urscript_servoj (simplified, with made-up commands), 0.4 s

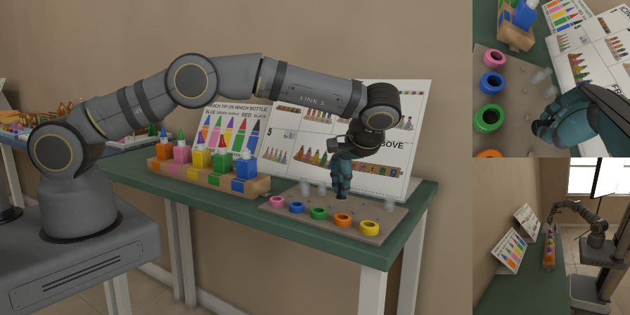R joints 41 59 -6 47 42 84 -108, 506 -288 55, 0 0 -100, 58 82 0, 6, tips 13 30 104, 20 49 105, 5 48 105. Torso joints 509. Base. Camera -98 -661 329, 62 74 -28, 76 -65 -4
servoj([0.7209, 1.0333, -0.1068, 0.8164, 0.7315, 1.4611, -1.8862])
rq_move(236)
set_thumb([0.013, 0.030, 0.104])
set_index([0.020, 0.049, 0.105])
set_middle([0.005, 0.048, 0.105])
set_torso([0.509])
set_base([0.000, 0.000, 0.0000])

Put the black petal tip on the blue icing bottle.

servoj([0.5535, 0.6037, -0.1355, 1.4152, 0.7597, 1.2759, -1.9112])
rq_move(255)
set_thumb([0.014, 0.038, 0.101])
set_index([0.019, 0.045, 0.104])
set_middle([0.005, 0.045, 0.103])
